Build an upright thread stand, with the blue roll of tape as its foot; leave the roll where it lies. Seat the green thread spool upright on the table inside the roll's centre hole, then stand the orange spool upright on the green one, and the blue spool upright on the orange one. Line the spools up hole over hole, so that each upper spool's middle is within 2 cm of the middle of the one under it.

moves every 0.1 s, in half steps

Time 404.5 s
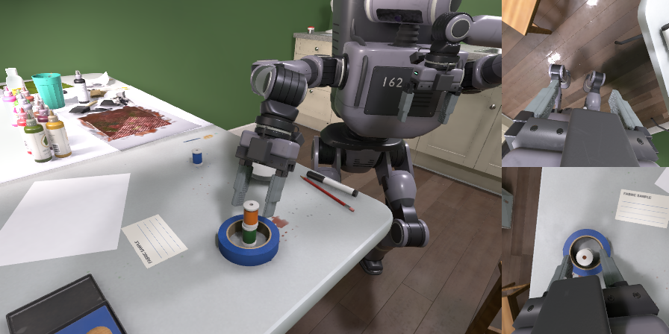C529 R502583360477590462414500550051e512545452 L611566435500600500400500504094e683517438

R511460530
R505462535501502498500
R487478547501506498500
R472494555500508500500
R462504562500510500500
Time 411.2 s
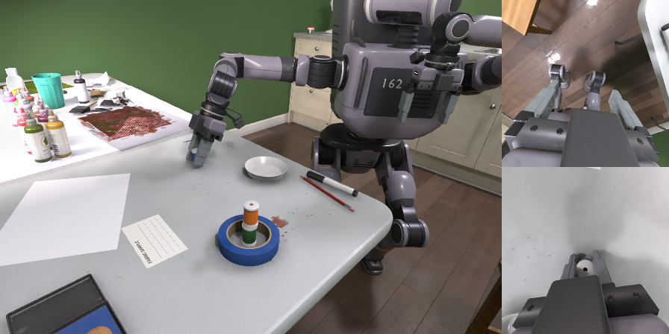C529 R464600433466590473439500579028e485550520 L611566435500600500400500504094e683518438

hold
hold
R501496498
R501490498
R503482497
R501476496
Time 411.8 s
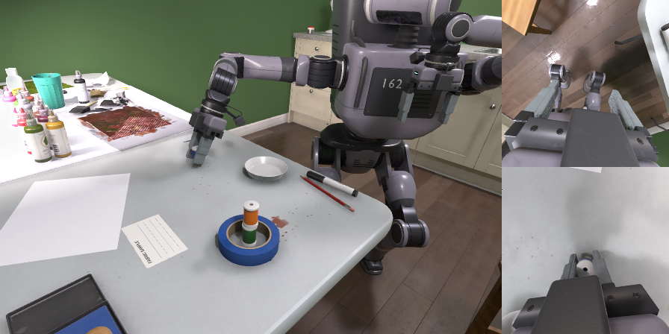C529 R464597433466590473439500579027e485550520 L611566435500600500400500504094e683518438

R501468493
R503462490
R508462484
R512466473502498501500
R519474458502494501500
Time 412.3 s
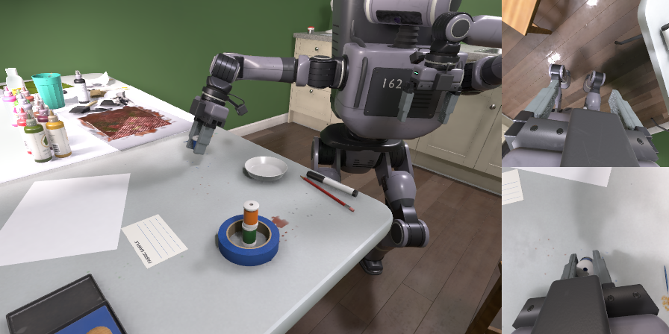C529 R466588428466590473438500578027e485550515 L611566435500600500400500504094e683518438

R524482450499492502500
R529486446499490502500
R530486445500490500500e501490449
R530484442500490500500
R529484443500492500500
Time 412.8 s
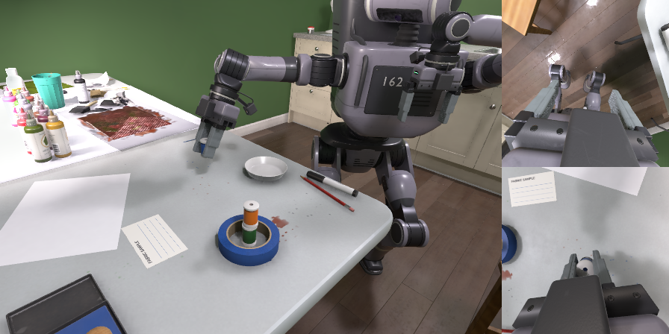C529 R474584413468590470431500573027e485549501 L611566435500600500400500504094e683517438

R529486443500492500500e509492448
R530484442497490500500
R529484443497490500500
R529484443500490500500
R529482443500492500500e519486446
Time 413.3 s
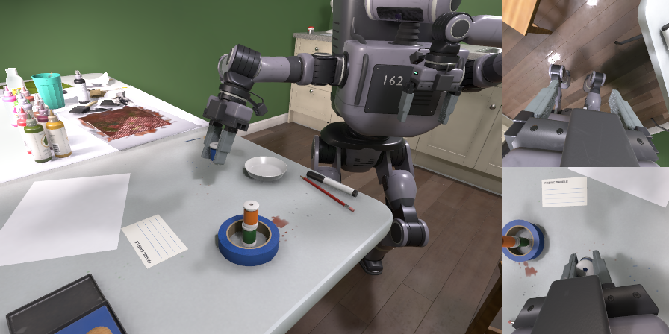C529 R481580398471590468425500566027e488547487 L611566435500600500400500504094e683516437

R529482443500492500500 Le500506503
R528482445500490500500e524486450
R528482445500490500500
R529478443499492502500
R532482443499492502500
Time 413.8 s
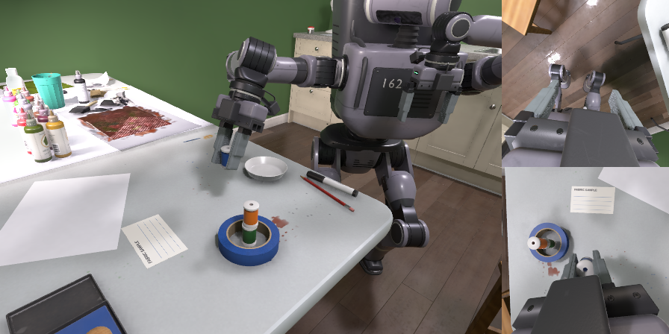C529 R489575383473590466420499560027e494543473 L611566435500600500400500504094e683517438

R530484442499490502500
R529484443498490499500
R528486445500490500500
R525488445500492500500
R522494445499494502500
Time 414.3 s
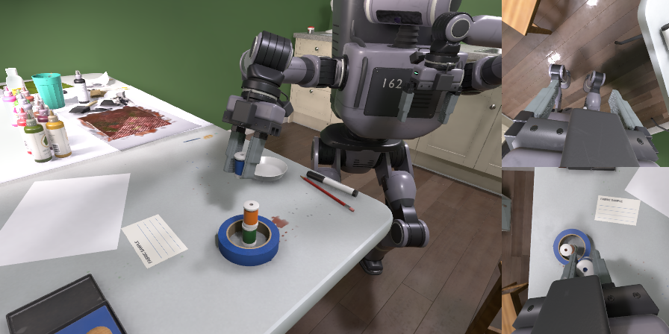C529 R496571368477590464416500553027e505540459 L611566435500600500400500504094e683517438

R518502447499494502500
R516506453
R514506462500496500500
R511506471
R508508478
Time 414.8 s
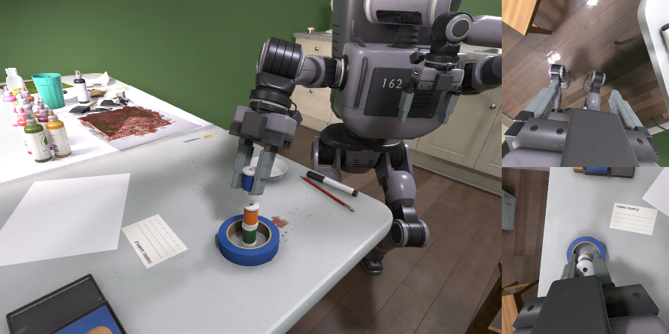C529 R500573357478590463414500551027e518539449 L611566435500600500400500504094e683517438

R505510488
R500510497
hold
hold
hold
R503504500
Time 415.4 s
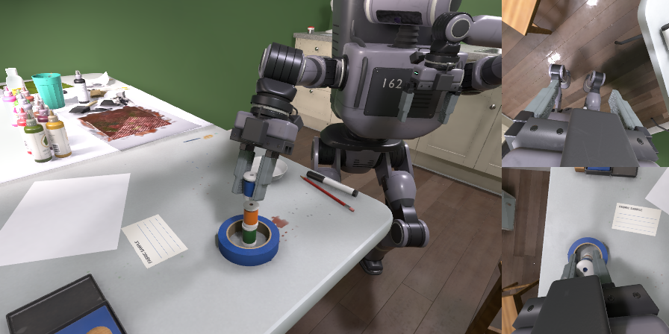C529 R500574357478590463414500551027e519540447 L611566435500600500400500504094e683517438

R501508498
R501510498
R501512498
R500512500
R500512500
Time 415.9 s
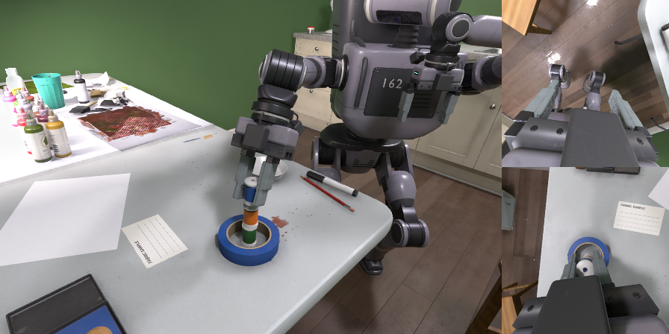C529 R500577356478590463414500551027e519541447 L611566435500600500400500504094e683518438

R500508500
R500506500
R500504500
hold
R500504500
hold
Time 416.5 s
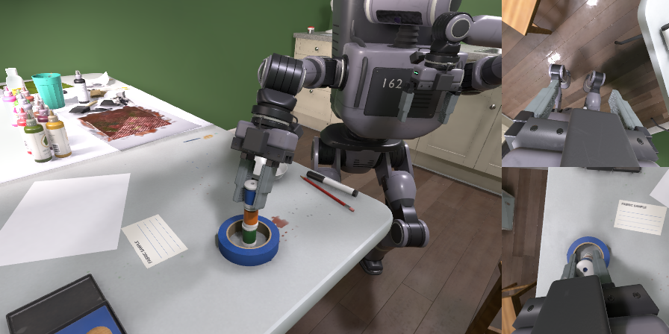C529 R500578356478590462414500551027e518542448 L611566435500600500400500504094e683517438

hold
R499504502
R500506503
hold
R500506500501500498514
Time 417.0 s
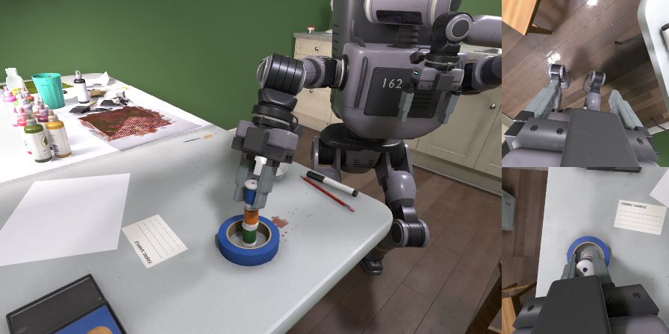C529 R500578357477590462414500551027e517542448 L611566435500600500400500504094e683518438

R500506500501500498506
hold
hold
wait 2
R500500500500500500511
hold
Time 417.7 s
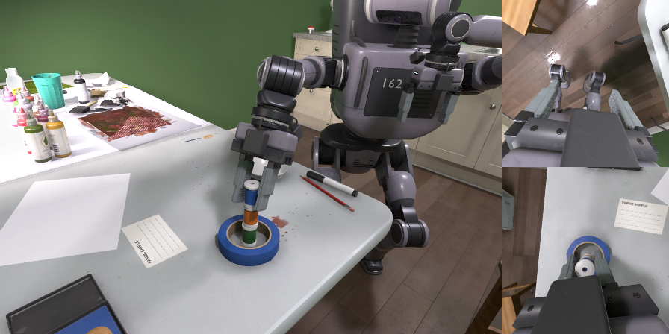C529 R500579357478590463414500551033e518542448 L611566435500600500400500504094e683518438

hold
hold
R500500500500500500514
hold
hold
hold
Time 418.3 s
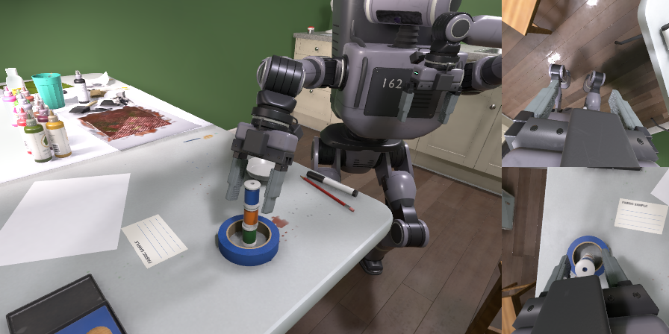C529 R500579357478590463414500551058e518542448 L611566435500600500400500504094e683517438

R502494504
R505488509500500500508
R509480518
R514474524500500500508
R516466531
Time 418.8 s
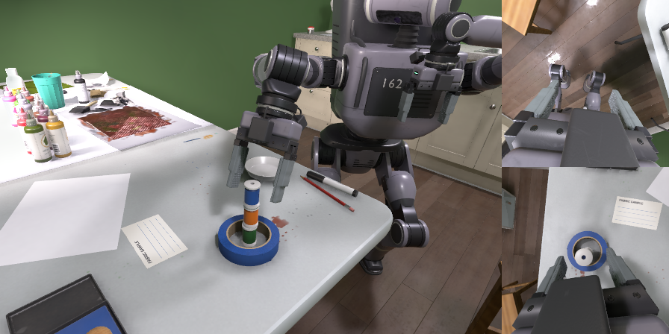C529 R503574361478590462414500551074e514541451 L611566435500600500400500504094e683518438

R519460537500500500506
R519460539
R514462543500500500503
R507470548
R501476552501500498504
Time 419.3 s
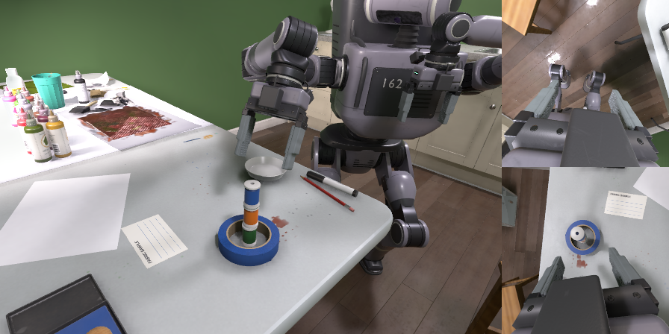C529 R506565372477590462414500551088e505538459 L611566435500600500400500504094e683518438

R500480557
R498482558500500500503
R497482557
R497484554
R496484549
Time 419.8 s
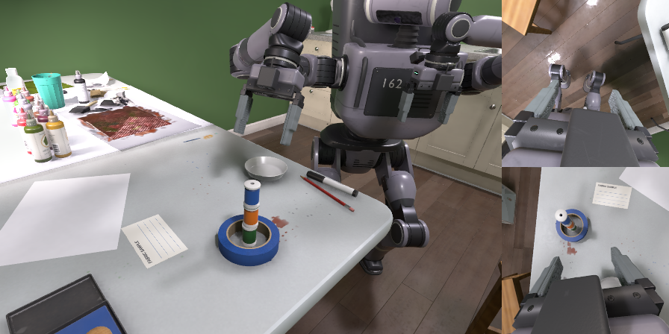C529 R506560387477590462414500551090e497538470 L611566435500600500400500504094e683518438

R495486543501500498503
R497488534
R498492524
hold
R500500503
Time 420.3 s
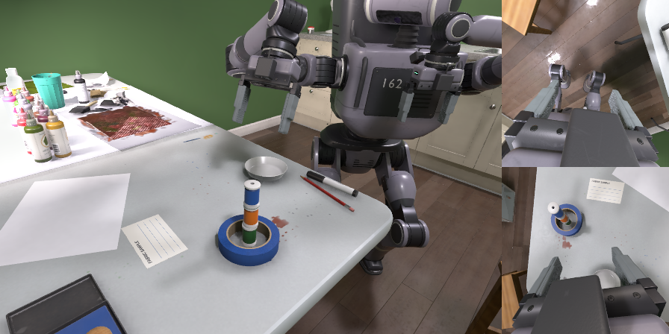C529 R505558394478590462414500551093e494539476 L611566435500600500400500504094e683518438

hold
hold
hold
hold
hold
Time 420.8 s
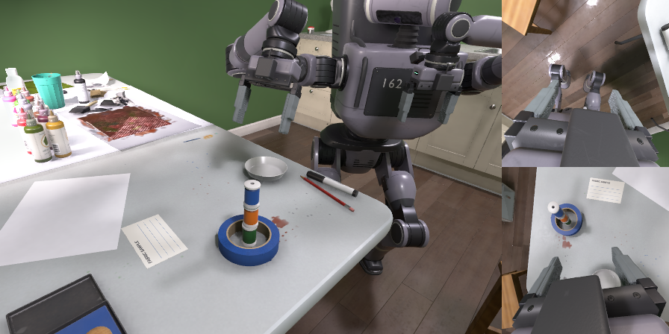C529 R505558394478590462414500551093e494539476 L611566435500600500400500504094e683518438

hold
hold
hold
hold
hold
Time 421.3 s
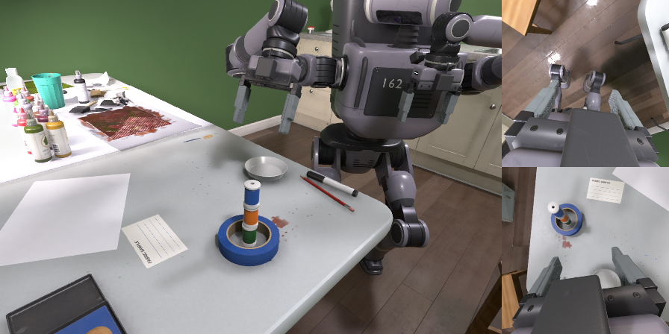C529 R505558394478590462414500551093e494539476 L611566435500600500400500504094e683518438

done
